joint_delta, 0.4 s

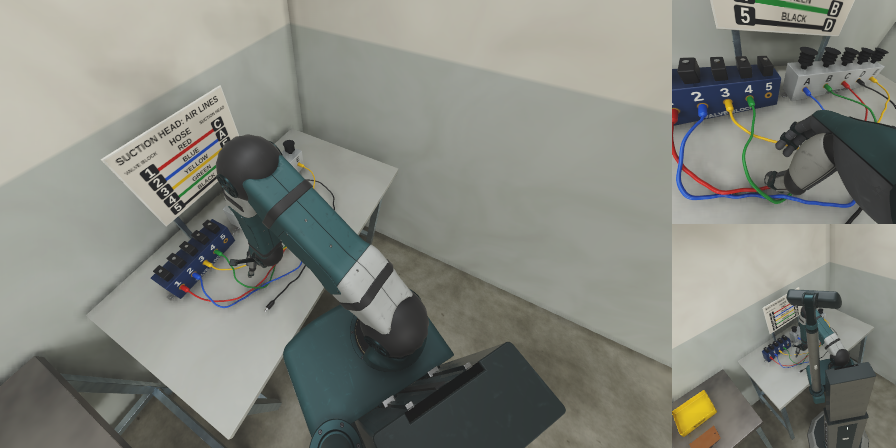R joints -25 52 123 -28 50, 477 232 107, -10 47 -88, 94 -24 -23, 34, tips 15 22 124, 24 72 125, 6 71 125. Torso joints 815. Base. Head -27 56. Camera 4 140 935, 50 -26 -82, -46 -89 0

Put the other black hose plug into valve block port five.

R487519576326350501t500499500i500500500m500500500 B500500500
